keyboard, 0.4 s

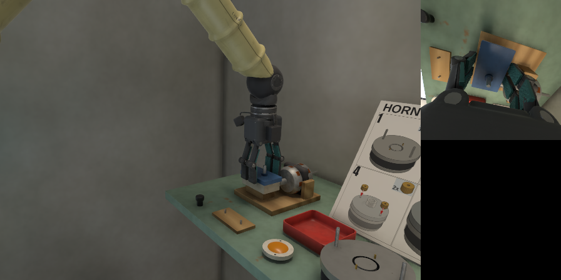R 131 292 780, 1 100 1, 85 -1 53, 66. Camera 367, 0 26 97, 100 0 0

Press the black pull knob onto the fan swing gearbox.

> a3 r33 s1
